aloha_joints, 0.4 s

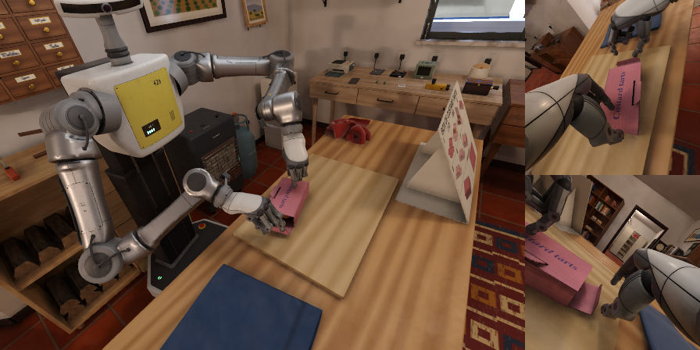R joints 19 30 -38 124 -13 -72 53, 620 -164 54, 48 3 -88, 88 3 48, 26, tips 14 22 135, 16 81 136, 7 47 80, -11 43 71. L joints 75 48 -78 114 66 -55 33, 607 33 77, -7 9 -99, -58 81 11, 26, tips 14 -21 134, 16 -80 135, 6 -47 80, -11 -44 72. Torso joints 731. Base. Camera 824 -561 581, -38 70 -61, 90 42 -8
[1.311, 0.840, -1.364, 1.993, 1.155, -0.966, 0.577, 0.25, 0.014, -0.021, 0.134, 0.016, -0.080, 0.135, 0.006, -0.047, 0.080, -0.011, -0.044, 0.072, 0.327, 0.528, -0.670, 2.159, -0.232, -1.258, 0.931, 0.25, 0.014, 0.022, 0.135, 0.016, 0.081, 0.136, 0.007, 0.047, 0.080, -0.011, 0.043, 0.071, 0.731, 0.000, 0.000, 0.000]

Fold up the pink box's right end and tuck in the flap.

[1.310, 0.831, -1.375, 1.983, 1.161, -0.975, 0.572, 0.27, 0.014, -0.021, 0.134, 0.016, -0.084, 0.136, 0.006, -0.047, 0.080, -0.011, -0.044, 0.072, 0.312, 0.495, -0.686, 2.124, -0.301, -1.262, 0.950, 0.24, 0.013, 0.022, 0.135, 0.016, 0.080, 0.135, 0.007, 0.047, 0.081, -0.011, 0.043, 0.071, 0.730, 0.000, 0.000, 0.000]
